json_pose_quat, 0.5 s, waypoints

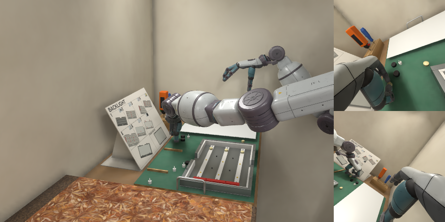R 585 -482 274, 38 3 -93, 92 8 38, 119, tips 21 -14 152, 30 130 154, 6 130 155. L 848 -184 23, 0 0 -100, -38 92 0, 0, tips 24 -42 133, 27 -72 135, 9 -54 87. Base. Camera 444 1195 599, 30 -91 -28, -95 -31 -1
{"right": {"position": [0.585, -0.482, 0.274], "rotation": [0.131, 0.663, 0.724, 0.141], "gripper": 0.119, "thumb": [0.021, -0.014, 0.152], "index": [0.030, 0.130, 0.154], "middle": [0.006, 0.130, 0.155]}, "left": {"position": [0.848, -0.184, 0.023], "rotation": [0.001, -0.195, 0.981, 0.001], "gripper": 0.000, "thumb": [0.024, -0.042, 0.133], "index": [0.027, -0.072, 0.135], "middle": [0.009, -0.054, 0.087]}, "base": [0.000, 0.000, 0.000]}

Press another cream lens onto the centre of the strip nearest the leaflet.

{"right": {"thumb": [0.021, -0.013, 0.152]}, "left": {"position": [0.807, -0.145, 0.071], "rotation": [0.000, -0.195, 0.981, 0.001], "thumb": [0.024, -0.048, 0.131], "index": [0.027, -0.068, 0.133], "middle": [0.009, -0.054, 0.080]}}
